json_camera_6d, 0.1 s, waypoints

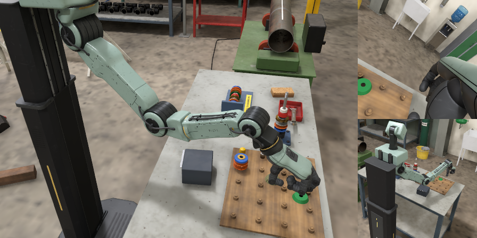R 341 212 1002, 6 84 53, 92 16 -35, 29, tips 22 23 129, 22 90 131, 8 52 90, -14 48 80. Base. Camera 894, -2 -83 -56
{"arm": {"position": [0.341, 0.212, 1.002], "rotation": [0.376, -0.513, 0.772, 0.925, 0.155, -0.347], "gripper": 0.029, "thumb": [0.022, 0.023, 0.129], "index": [0.022, 0.090, 0.131], "middle": [0.008, 0.052, 0.090], "ring": [-0.014, 0.048, 0.080]}, "base": [0.000, 0.000, 0.000]}

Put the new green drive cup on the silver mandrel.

{"arm": {"position": [0.341, 0.221, 1.008], "rotation": [0.375, -0.518, 0.769, 0.925, 0.159, -0.344], "gripper": 0.030, "thumb": [0.022, 0.023, 0.129], "index": [0.021, 0.090, 0.131], "middle": [0.008, 0.052, 0.090], "ring": [-0.014, 0.048, 0.079]}, "base": [0.000, 0.000, 0.000]}
